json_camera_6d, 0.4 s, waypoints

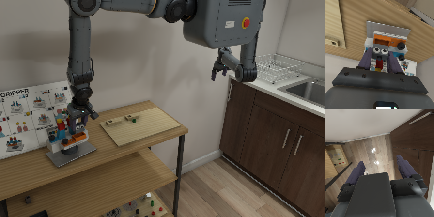R 397 -227 1776, -1 70 72, 83 -40 39, 94. L -379 74 1127, -28 71 65, -71 30 -64, 43. Base. Camera 775, 4 -88 -47
{"right": {"position": [0.397, -0.227, 1.776], "rotation": [-0.562, -0.597, 0.573, 0.827, -0.400, 0.395], "gripper": 0.094}, "left": {"position": [-0.379, 0.074, 1.127], "rotation": [0.647, 0.636, -0.421, -0.711, 0.303, -0.635], "gripper": 0.043}, "base": [0.000, 0.000, 0.000]}

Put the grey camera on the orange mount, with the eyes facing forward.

{"right": {"position": [0.397, -0.228, 1.775], "rotation": [-0.562, -0.597, 0.573, 0.827, -0.400, 0.394], "gripper": 0.094}, "left": {"position": [-0.381, 0.085, 1.131], "rotation": [0.653, 0.633, -0.416, -0.705, 0.307, -0.639], "gripper": 0.033}, "base": [0.000, 0.000, 0.000]}
